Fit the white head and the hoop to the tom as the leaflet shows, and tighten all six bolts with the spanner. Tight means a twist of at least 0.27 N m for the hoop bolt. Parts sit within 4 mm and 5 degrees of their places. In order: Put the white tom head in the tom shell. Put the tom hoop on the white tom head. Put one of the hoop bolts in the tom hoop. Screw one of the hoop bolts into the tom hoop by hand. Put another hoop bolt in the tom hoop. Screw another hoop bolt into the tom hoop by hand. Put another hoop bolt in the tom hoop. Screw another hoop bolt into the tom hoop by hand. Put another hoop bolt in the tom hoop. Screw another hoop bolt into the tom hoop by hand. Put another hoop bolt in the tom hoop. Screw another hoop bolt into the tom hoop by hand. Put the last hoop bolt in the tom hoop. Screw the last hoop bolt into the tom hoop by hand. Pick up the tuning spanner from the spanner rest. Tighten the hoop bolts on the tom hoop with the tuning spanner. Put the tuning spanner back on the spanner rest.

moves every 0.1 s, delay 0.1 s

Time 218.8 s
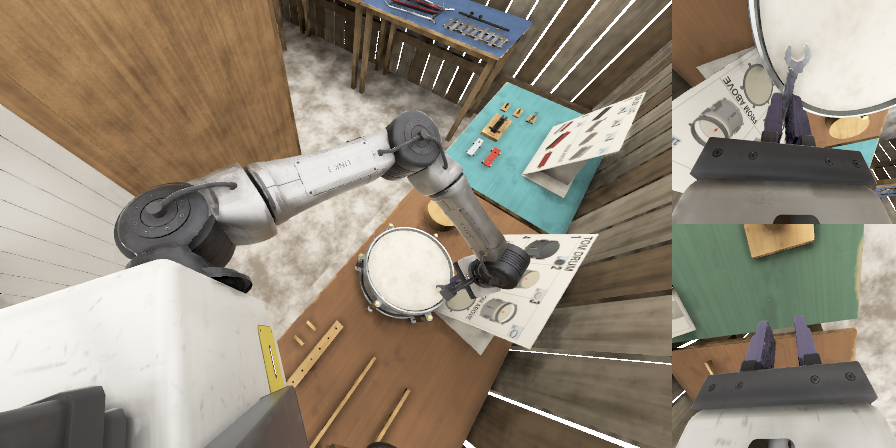C564 R436689182483593468427510567027e523658184 L582667283494600500470499595008e529582329 E570564

L445496475503492502500
L446500474504493502500e502494498
L447503473505493502500
L448505472506493502500
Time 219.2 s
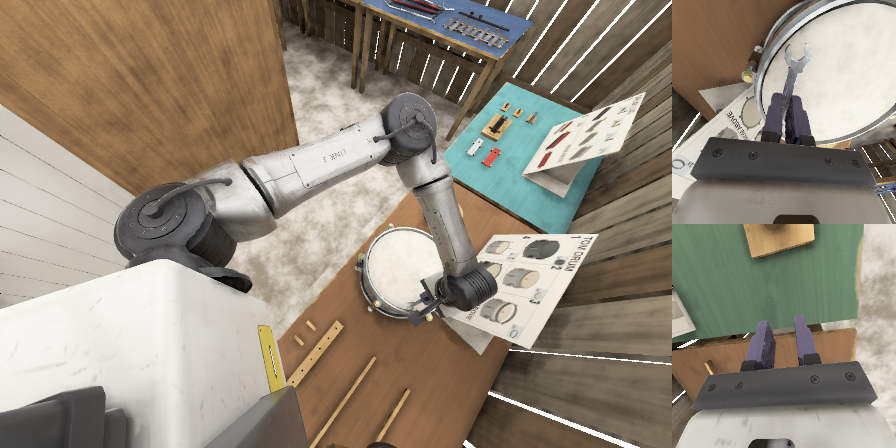C564 R436689182483593468427510567027e523658184 L558665272492600503459494591008e527578332 E570564

L448507471506493501500
L448507471506493501500
L448507471506493501500
L448509473505493501500
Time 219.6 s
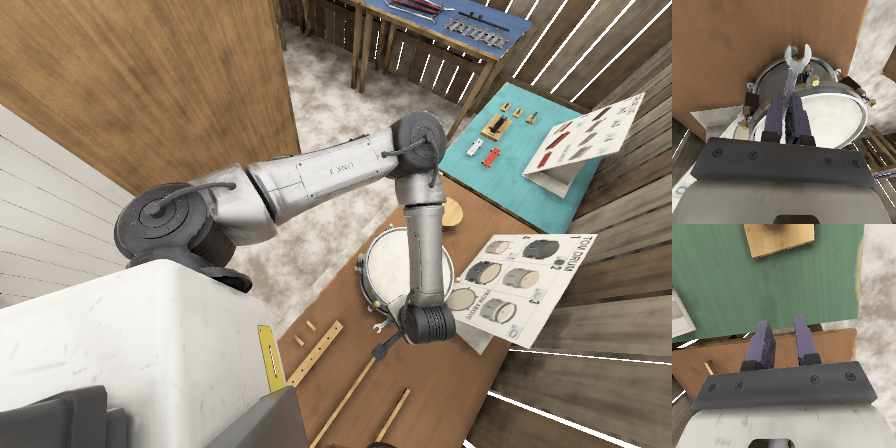C564 R436690182483593468427510567027e523658184 L536668260490599511450485585008e532583325 E570564

L447513476504493501500e508526471
L446517480503493500500e505529473
L447520483502493500500e499536477
L448525488499492499500e492542485
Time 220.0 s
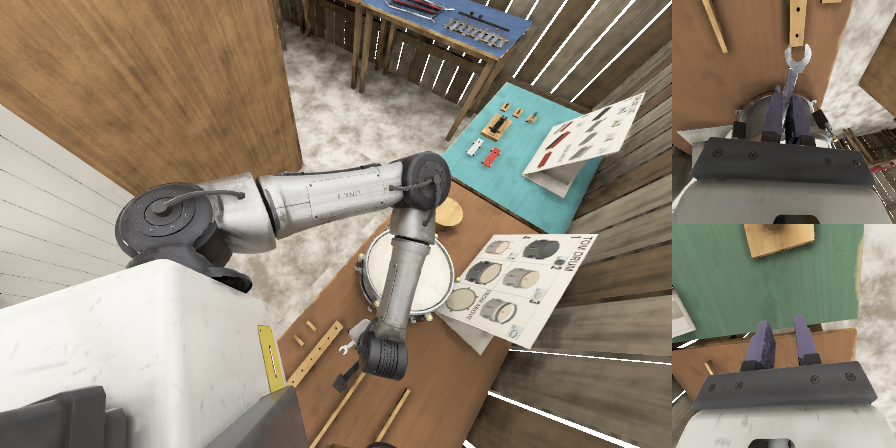C564 R436689182483593468427510567027e523658184 L513673249488598516441480578008e535593313 E570564

L450529493497492498500e485545492
L451532499496492497500e478547501
L453536504494492496500e463554515
L455537506493492496500e448558527
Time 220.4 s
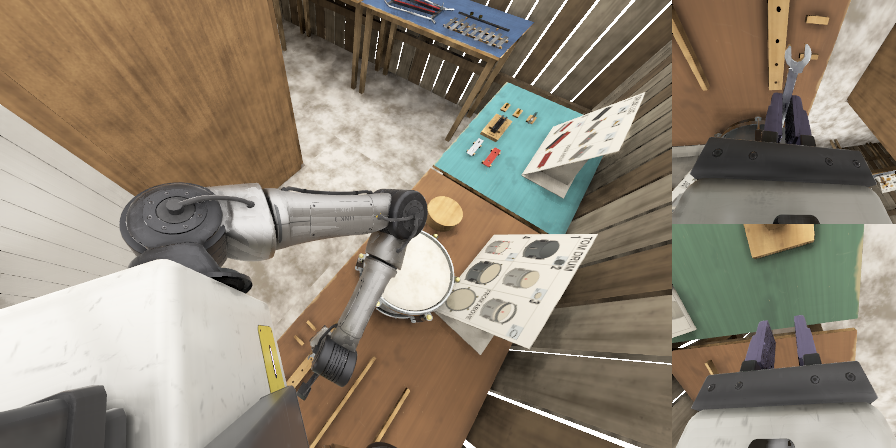C564 R436689182483593468427510567027e523658184 L491686246489599512432484571008e529613309 E570564

L459536507494493496500e444551528
L470535505495495497500e448539523
L481533503497497498500e460526515
L491532502498498499500e472518507
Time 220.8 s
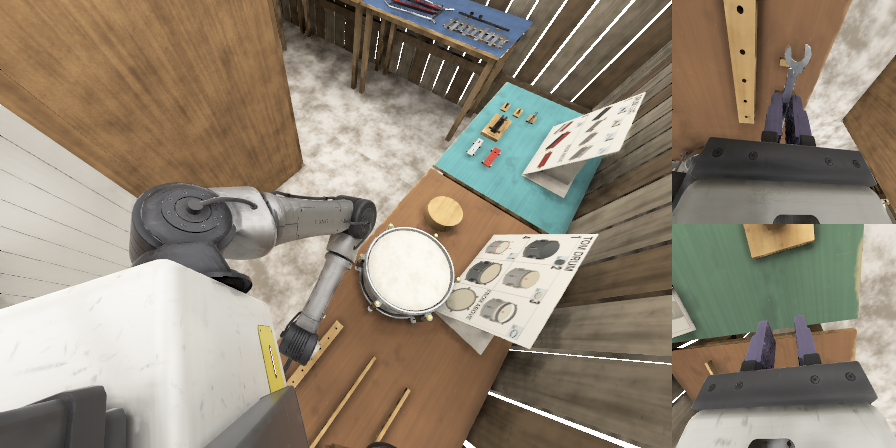C564 R436689182483593468427510567027e524658184 L473702248493600502424494565008e507635319 E570564

L497531501e475515505
L500524501e481511503
L500515501
L501510500
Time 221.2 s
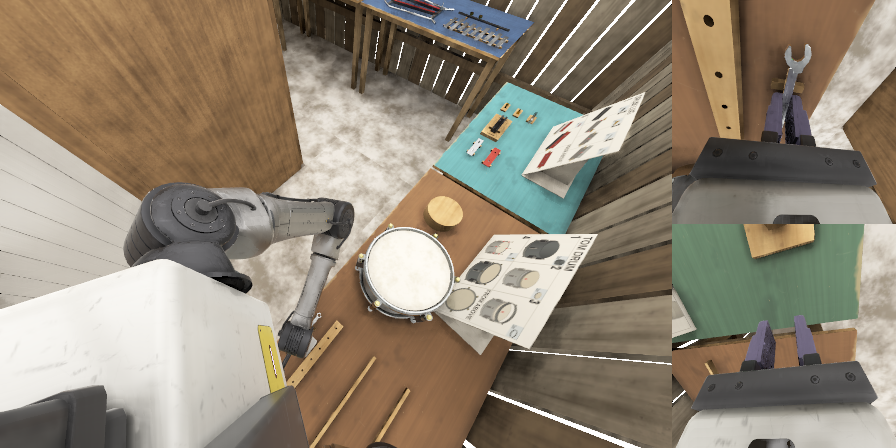C564 R436689182483593468427510567027e523658184 L471714249494600500423495564008e495641322 E570564

L500508500500500500515
L499505499
hold
L500501499
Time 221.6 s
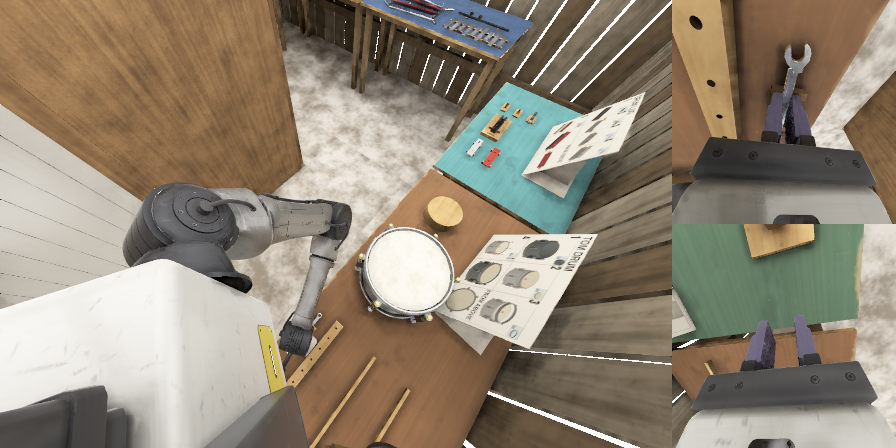C564 R436690182483593468427510567027e523658184 L471718249494600501423495564008e495642321 E570564

hold
hold
hold
hold
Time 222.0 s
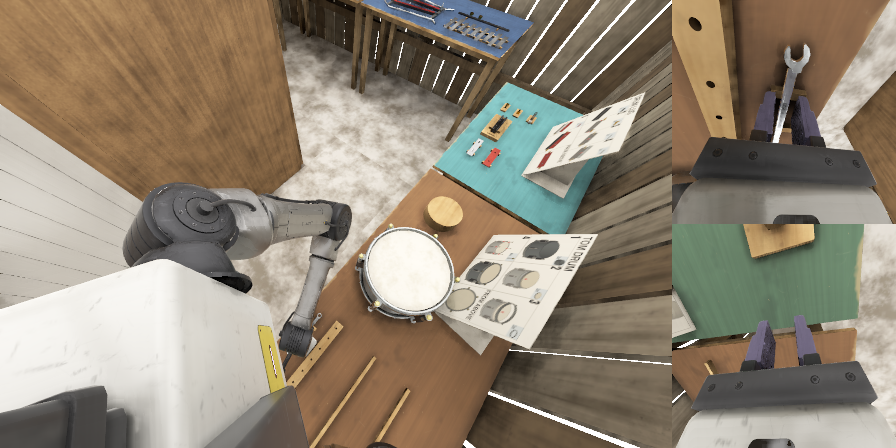C564 R436690182484593468427510567027e523658184 L471718249494600500423495564023e494642321 E570564

L501491500
L501481500500500500537
L501475501498500501500
L502472501495500503500
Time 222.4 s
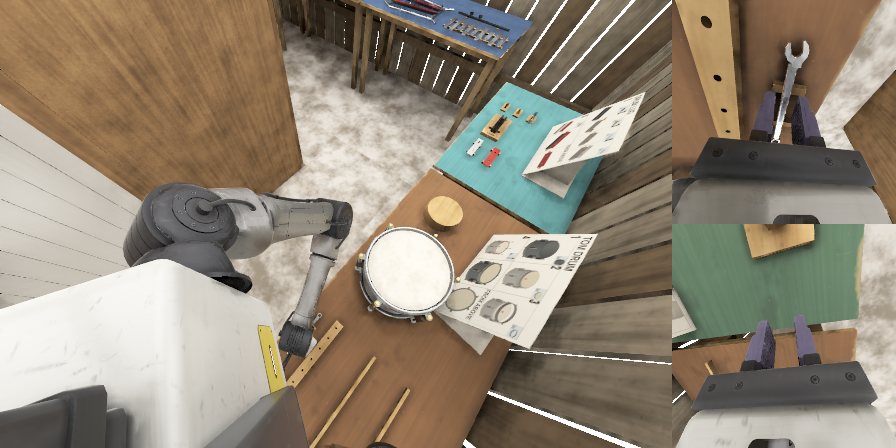C564 R436689182484593468427510567027e523658184 L471714249494600500423495564023e495641322 E570564

L506466503491500505500
L508461503488500507500e495479532
L508460504488499507500e491479532
L506465503489499506500e497479526
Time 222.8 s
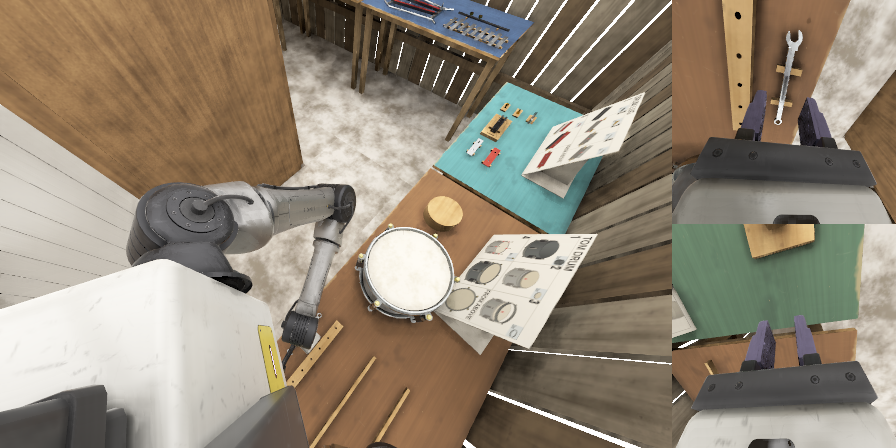C564 R436690182484593468427510567027e523658184 L473699250487598488423498564046e496634332 E570564

L506473501492500505500e502482518
L504482501495500504500
L501492500497500502500
hold
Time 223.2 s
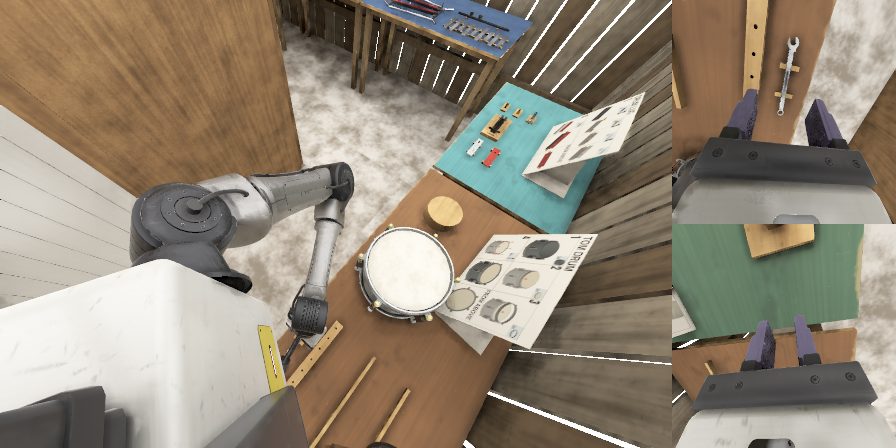C564 R436689182483593468427510567027e523658184 L475687250480595476423500564060e496626340 E570564

L500500500
hold
hold
hold
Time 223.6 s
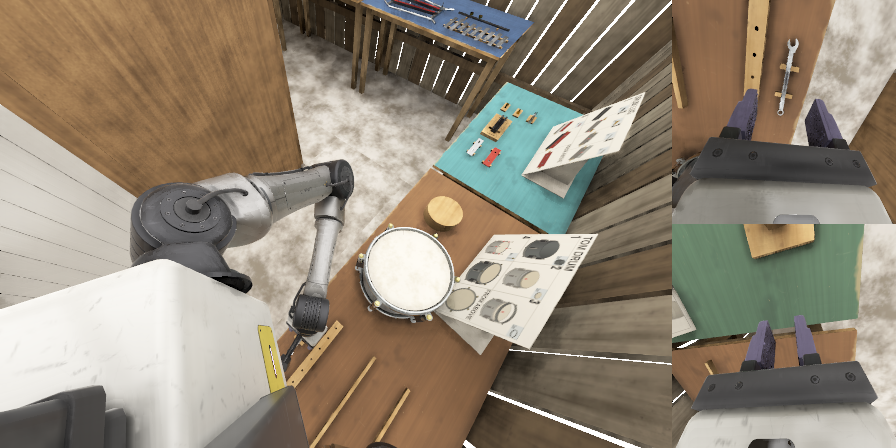C564 R436689182483593468427510567027e523658184 L476687251480595475423501564060e495626341 E570564

hold
hold
hold
hold
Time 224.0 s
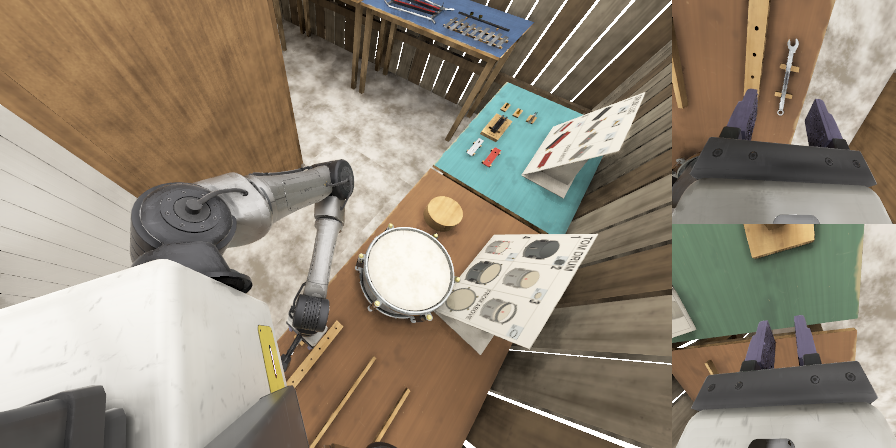C564 R436689182483593468427510567027e523658184 L476687251480595475423501564060e495626341 E570564

done
